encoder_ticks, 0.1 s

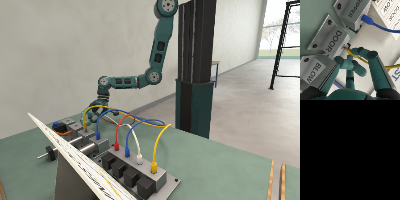R joints 19 7 86 26 -82 -65, 527 30 81, 64 67 -38, 29 25 93, 20, tips 0 29 104, 11 6 152, -11 7 152. Torso joints 807. Base. Camera 540 733 387, -41 -86 -30, -89 44 -4
2260,2126,3023,2345,1110,1308,20,0,29,104,11,6,152,-11,7,152,807,0,0,2048

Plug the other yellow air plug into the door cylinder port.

2261,2124,3019,2345,1115,1305,6,0,29,104,0,0,146,1,-1,145,807,0,0,2048
